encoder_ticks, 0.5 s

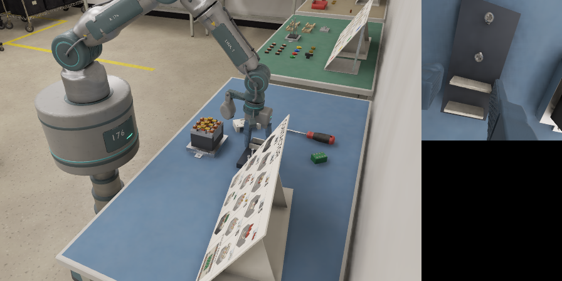R joints -19 52 89 1 41 -79, 594 197 41, -6 -1 -100, -99 -13 6, 61. Torso joints 270. Base. Camera 1017 -691 732, -45 69 -57, 84 54 -2
1833,2645,3064,2061,2520,1146,61,270,0,0,2048

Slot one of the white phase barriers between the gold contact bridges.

1833,2645,3066,2059,2516,1148,21,270,0,0,2048
